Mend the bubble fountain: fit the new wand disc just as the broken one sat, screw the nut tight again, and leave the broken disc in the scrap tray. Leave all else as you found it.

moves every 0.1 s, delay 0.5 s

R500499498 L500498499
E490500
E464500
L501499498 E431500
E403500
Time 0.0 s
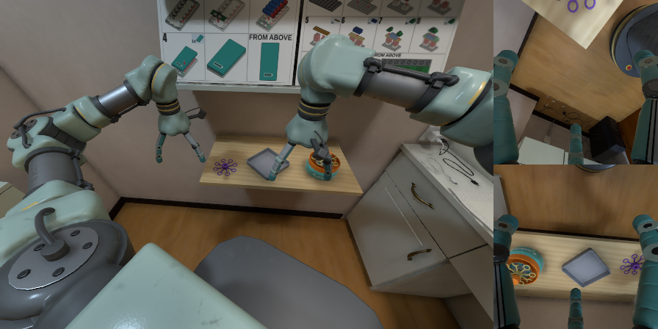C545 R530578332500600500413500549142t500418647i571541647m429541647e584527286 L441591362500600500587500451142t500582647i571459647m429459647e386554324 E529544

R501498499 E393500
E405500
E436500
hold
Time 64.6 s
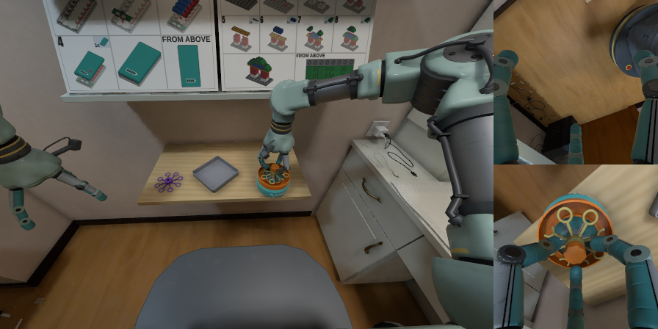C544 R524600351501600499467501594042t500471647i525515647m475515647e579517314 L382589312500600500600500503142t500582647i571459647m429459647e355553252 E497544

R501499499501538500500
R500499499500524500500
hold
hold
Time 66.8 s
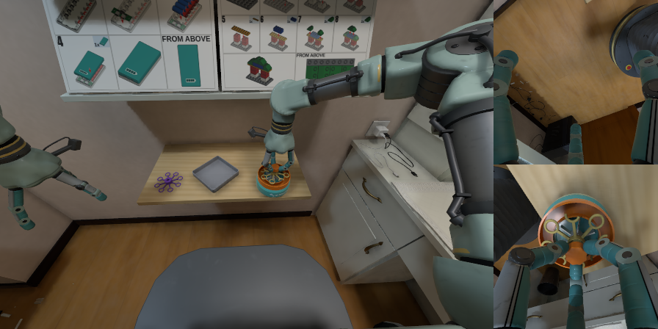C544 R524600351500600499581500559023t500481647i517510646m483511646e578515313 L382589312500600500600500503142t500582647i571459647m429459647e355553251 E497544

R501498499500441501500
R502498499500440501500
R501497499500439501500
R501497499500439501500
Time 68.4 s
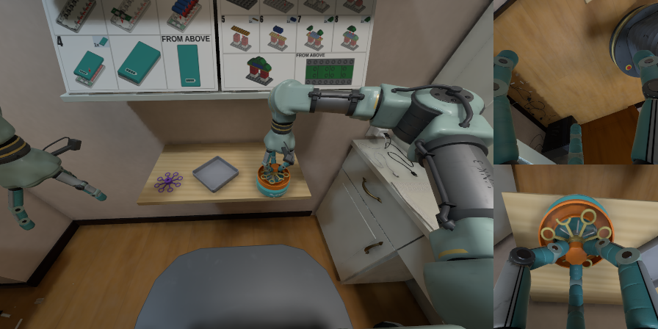C544 R525600351501600499406501535023t500482647i517510646m482511646e586536317 L382589312500600500600500503142t500582647i571459647m429459647e355553251 E497544

R501497499499439501500
R500497499500439501500
R500497498500439501500
R501497498500439500500
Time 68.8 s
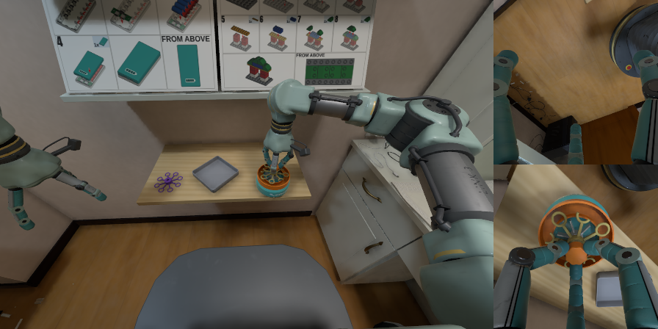C544 R524600351501600500404501472023t500482647i517510646m482511646e586542318 L382589312500600500600500503142t500582647i571459647m429459647e355553251 E497544

R501497498500439500500
R501497499500439500500
R501498499500439501500t500516492m519487488
R501497499500439501500
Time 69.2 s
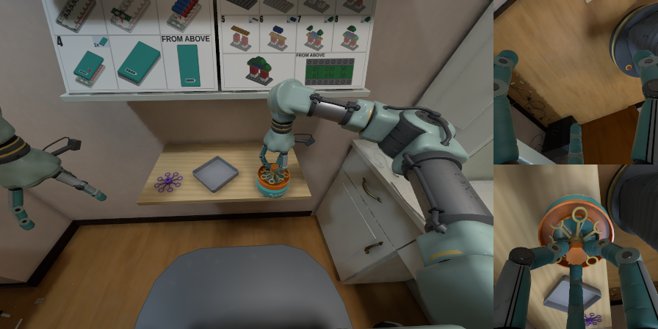C544 R524600351500600499441499420023t500482647i517510646m482511646e586548319 L382589312500600500600500503142t500582647i571459647m429459647e354553251 E497544

R501497499499439501500
R501497498500439500500
R501497499500439500500
R501498498500439500500
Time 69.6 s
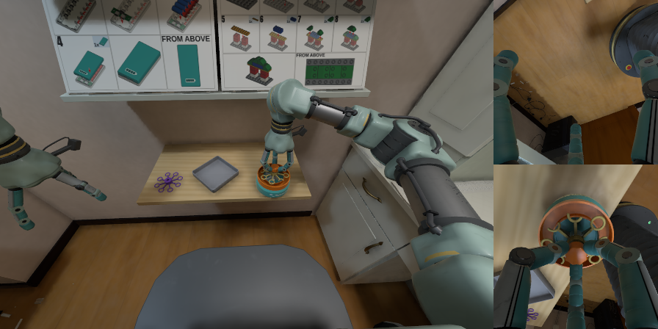C544 R524600351501600499501499400023t500482646i517510646m482511646e585554319 L382589312500600500600500503142t500582647i571459647m429459647e355553251 E497544

R501498499500439501500
R501497499500441501500
R501497499500443501500
R501497499500451500500
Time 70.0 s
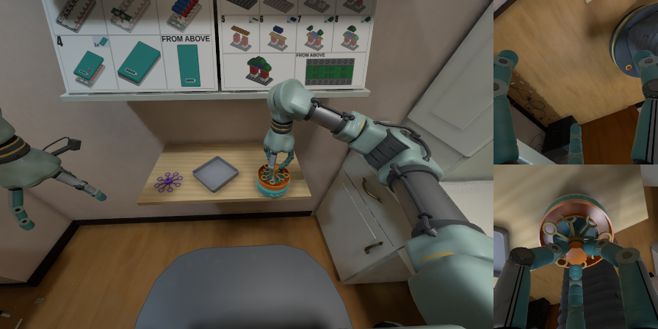C544 R524600351500600499561499421023t500482646i517510646m482510646e584560319 L382589312500600500600500503142t500582647i571459647m429459647e355553251 E497544

R501498499500461500500
R501498499500474500500
Ri482488489m520488488
hold
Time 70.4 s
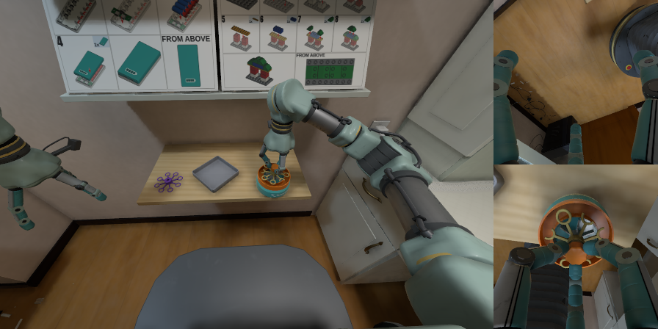C544 R524600351500600499596500473023t500482647i516510646m482510646e582565319 L382589312500600500600500503142t500582647i571459647m429459647e355553251 E497544

hold
hold
hold
hold
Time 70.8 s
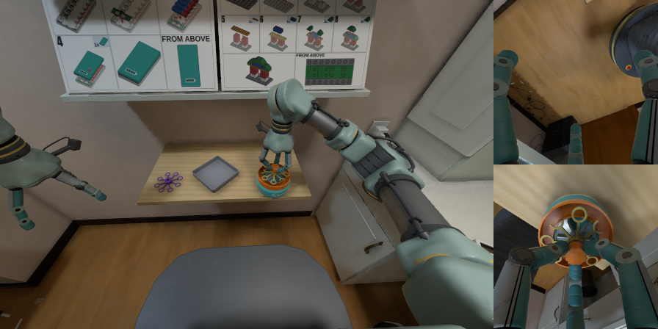C544 R524600351500600499598500519023t500482646i516510646m482510646e580568319 L382589312500600500600500503142t500582647i571459647m429459647e355553251 E497544

R501497499
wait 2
R501496499e500494501
hold
R501495499
Re501492501
hold
R501499499e497502500
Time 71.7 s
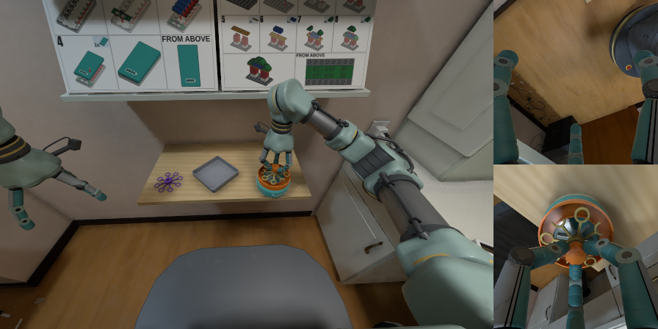C544 R524600351500600499597500524023t500482647i516510646m482510646e580569319 L382589312500600500600500503142t500582647i571459647m429459647e355553252 E497544

hold
hold
hold
hold
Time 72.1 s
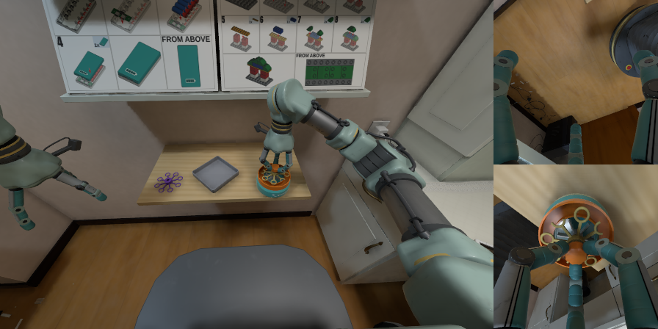C545 R524602354500600499596500527023t500482647i517509646m482510646e582568324 L383591312500600500600500506142t500582647i571459647m429459647e357555251 E497544

hold
Rt500508497i490494496m511493495
Rt500499500i499500500m501500500
Rt500498500i501501500m499501500
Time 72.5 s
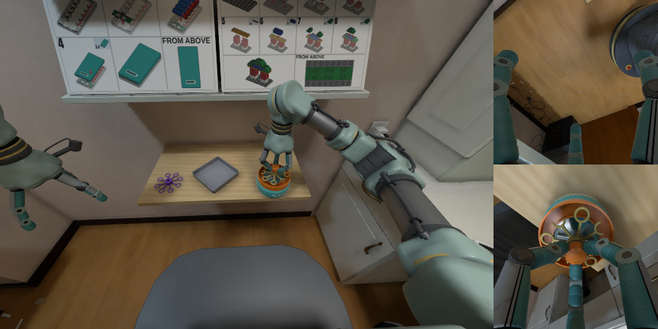C545 R525603354500600499596500526022t500482646i517509646m482510646e582570323 L383592312500600500600500506142t500582647i571459647m429459647e357555251 E497544

Rt500497500i502501500m498501500
Rt500497499i503501499m497501499
Rt500492500i506503500m493503500
Ri507504499
Rt500494500i505503500m496502500
Ri502501500
Rt500499500
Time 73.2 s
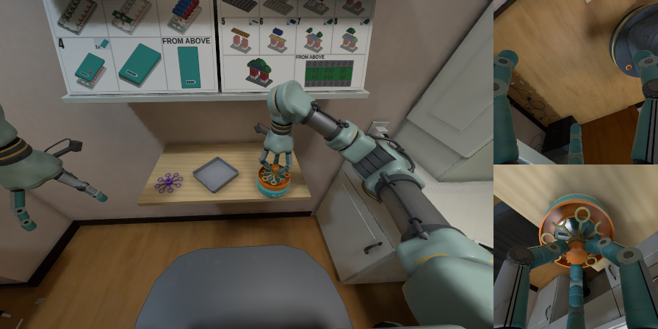C545 R524603354500600499596500526027t500480647i519511647m481512647e582570323 L383592312500600500600500506142t500582647i571459647m429459647e357555251 E497544

R501499498500504500500
R501499498500511500500
R501499498500523500500e504489501
R501499498500536500500
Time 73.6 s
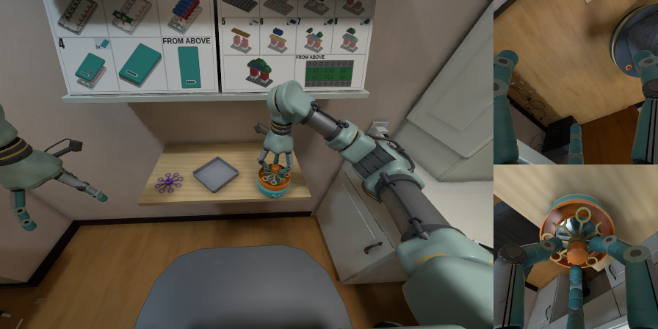C545 R524603354500600499596500527041t500472647i525514646m475515647e582570324 L383592312500600500600500506142t500582647i571459647m429459647e357555251 E497544

R501499499501548499500
R501499499501559499500
R501498499501566500500
R501498499501571500500
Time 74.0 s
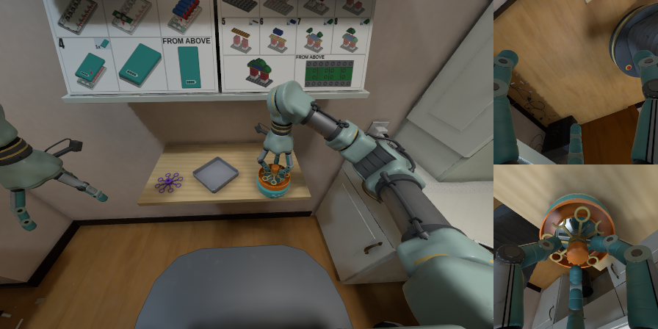C545 R524603354500600499598500521042t500471647i525515647m475515646e582570323 L383592312500600500600500506142t500582647i571459647m429459647e357555251 E497544

R501498499501572500500e504478500
R501499499500573500500
R501499499500573500500
R501499499500573500500
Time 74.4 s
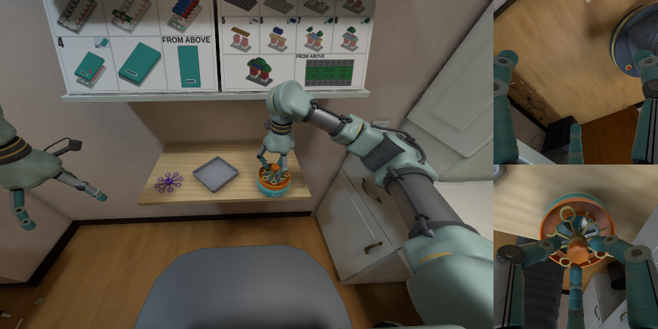C545 R524602354501600499596499471042t500471647i525515647m475515646e584564324 L383592312500600500600500506142t500582647i571459647m429459647e357555251 E497544

R501498499501573500500
R501499499501573499500e500481499
R501499499501574499500
R501499499500574500500
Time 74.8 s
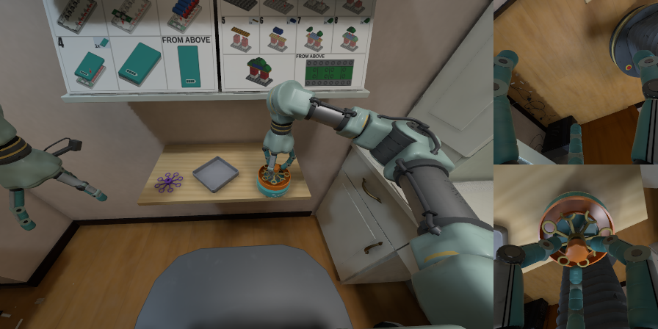C545 R524602354501600499549499413042t500471647i525515647m475515646e586556324 L383592312500600500600500506142t500582647i571459647m429459647e357555251 E497544

R501498499500573500500
R501498499501573500500
R502498499501573499500
R501499499501573499500
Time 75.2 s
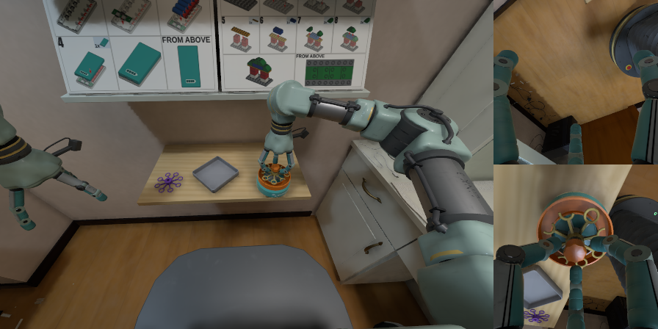C545 R524602354501600499474500403042t500471647i525515647m475515646e587548323 L383592312500600500600500506142t500582647i571459647m429459647e357555251 E497544

R501499499500573500500
R501499499500573500500
R502498499500574500500
R502498499501574500500
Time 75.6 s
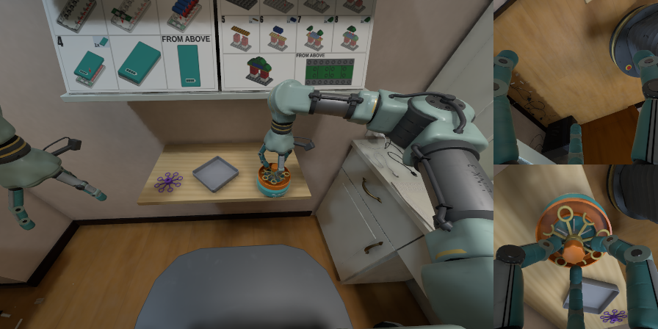C544 R524600351501600499413500451042t500471647i525515647m475515646e586539318 L382589312500600500600500503142t500582647i571459647m429459647e355553252 E497544

R501498499501573499500
R501499499501573499500
R501499499500573500500
R501499500501573500500
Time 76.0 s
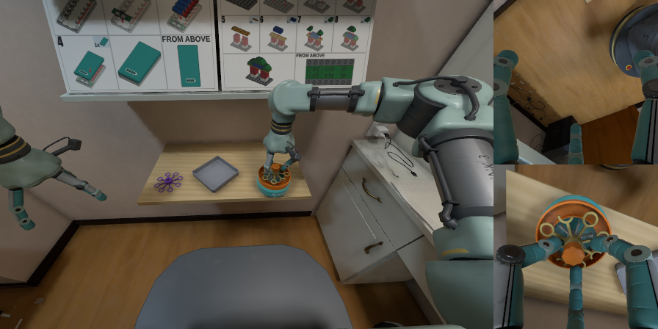C544 R524600351501600499403501526042t500471647i525515647m475515646e585532317 L382589312500600500600500503142t500582647i571459647m429459647e355553252 E497544

R501498499501573500500e488481497
R501498499501573499500e491489499
R501499499500571500500e494495500
R501499499500565500500e497500501
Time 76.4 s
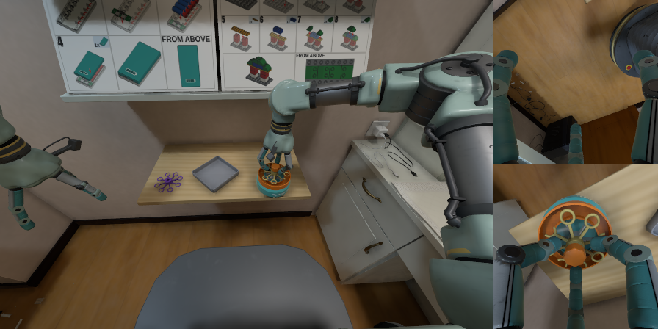C544 R524600351501600499450501586042t500471647i525515647m475515646e582524315 L382589312500600500600500503142t500582647i571459647m429459647e355553252 E497544

R501499499500556500500
R501498499501544500500
R501499499501531500500
R501499499
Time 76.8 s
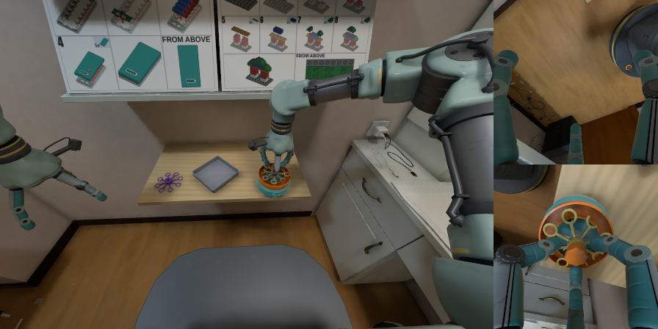C545 R525602354501600499522500598042t500471647i525515647m475515646e580519318 L383591313500600500600500506142t500582647i571459647m429459647e357555251 E497544

R501499499500508500500
hold
hold
hold
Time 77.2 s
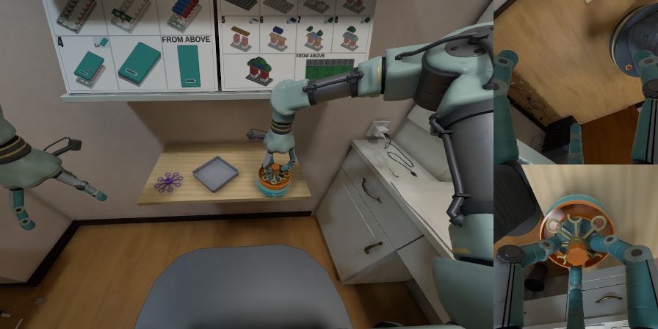C545 R524602354501600499575500566042t500471647i525515647m475515646e579517318 L383591312500600500600500506142t500582647i571459647m429459647e357555251 E497544

Rt500504500i496498500m503498500
R501499500500499500500t500512500i490494500m510494500
R501499500500493500500t500512500i490494500
R501499500500484500500t500503500i496498500m505497500
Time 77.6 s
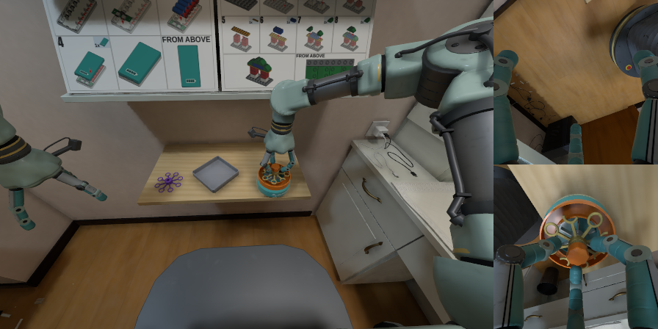C545 R525602354501600499579500561042t500471647i525515647m475515646e579516318 L383591313500600500600500506142t500582647i571459647m429459647e357555251 E497544

R501499499500470501500t500503498i494497497m505497497
R501499499500458501500t500507495i488493493m512494493
R501499499500445501500t500511495i486491492m515492492
R501498499500437501500t500509496i487492493
R500498499500431501500t500509496i486492493m515493493
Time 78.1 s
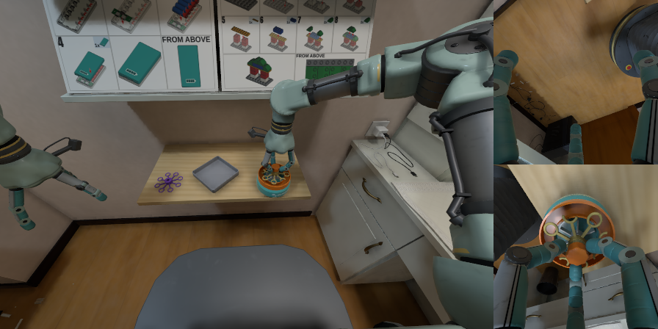C545 R525602354501600499578500562027t500480647i519511647m480511647e578516318 L383591312500600500600500506142t500582647i571459647m429459647e357555251 E497544

R500498499500428500500t500511495i484491491m517492491
R500498499500427500500t500513494i483490490m519491490
R500498500500427501500i483490490m520491490
R500498499499427501500
